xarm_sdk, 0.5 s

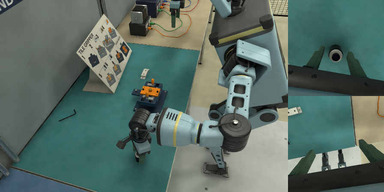R 409 -139 256, 0 0 -100, 0 -100 0, 110. L 404 618 38, 10 9 -99, 64 -77 0, 57. Base. Camera 176 1073 880, 26 -66 -70, -95 -30 -7
right.set_servo_cartesian([409.3, -139.0, 255.7, 180.0, 0.0, 0.0])
right.set_gripper_position(850)
left.set_servo_cartesian([404.0, 618.4, 38.0, -180.0, -7.8, 39.8])
left.set_gripper_position(437)
base.move(0.0, 0.0, 0.0)

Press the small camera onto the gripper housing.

right.set_servo_cartesian([409.4, -139.1, 255.9, 180.0, 0.0, 0.0])
left.set_servo_cartesian([405.2, 618.8, 23.2, -180.1, -7.9, 39.8])
